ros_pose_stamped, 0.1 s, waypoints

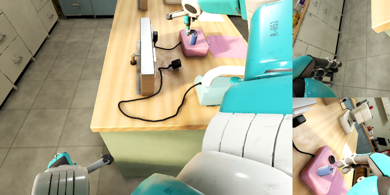R 337 -534 209, 0 -23 -97, 64 -75 17, 50, tips 10 1 83, 16 61 83, 4 61 83, -7 26 44, -14 26 39. L 253 -13 108, 0 0 -100, -100 0 0, 63, tips 10 8 81, 14 -69 82, 3 -70 83, -8 -70 80, -19 -69 68. Head -47 52. Camera 80 -58 482, 42 -45 -79, -73 -69 0
right_pose: {position: {x: 0.3368, y: -0.5343, z: 0.2087}, orientation: {x: 0.934, y: 0.338, z: -0.041, w: 0.107}}
right_gripper: {position: 0.0497}
right_thumb: {thumb_x: 0.0100, thumb_y: 0.0012, thumb_z: 0.0826}
right_index: {index_x: 0.0160, index_y: 0.0607, index_z: 0.0831}
right_middle: {middle_x: 0.0037, middle_y: 0.0610, middle_z: 0.0828}
right_ring: {ring_x: -0.0065, ring_y: 0.0263, ring_z: 0.0438}
right_little: {little_x: -0.0143, little_y: 0.0260, little_z: 0.0390}
left_pose: {position: {x: 0.2533, y: -0.0133, z: 0.1080}, orientation: {x: 0.707, y: -0.708, z: -0.002, w: 0.001}}
left_gripper: {position: 0.0634}
left_thumb: {thumb_x: 0.0099, thumb_y: 0.0076, thumb_z: 0.0813}
left_index: {index_x: 0.0139, index_y: -0.0694, index_z: 0.0821}
left_middle: {middle_x: 0.0027, middle_y: -0.0697, middle_z: 0.0827}
left_ring: {ring_x: -0.0083, ring_y: -0.0703, ring_z: 0.0802}
left_little: {little_x: -0.0186, little_y: -0.0686, little_z: 0.0676}
head: {pan: -0.812, tilt: 0.902}

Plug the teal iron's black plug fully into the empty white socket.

right_pose: {position: {x: 0.3369, y: -0.5343, z: 0.1686}, orientation: {x: 0.934, y: 0.339, z: -0.040, w: 0.106}}
right_gripper: {position: 0.0499}
right_thumb: {thumb_x: 0.0101, thumb_y: 0.0011, thumb_z: 0.0826}
right_index: {index_x: 0.0160, index_y: 0.0608, index_z: 0.0831}
right_middle: {middle_x: 0.0037, middle_y: 0.0611, middle_z: 0.0828}
right_ring: {ring_x: -0.0065, ring_y: 0.0264, ring_z: 0.0440}
right_little: {little_x: -0.0141, little_y: 0.0256, little_z: 0.0397}
left_pose: {position: {x: 0.2534, y: -0.0132, z: 0.0689}, orientation: {x: 0.707, y: -0.708, z: -0.001, w: 0.000}}
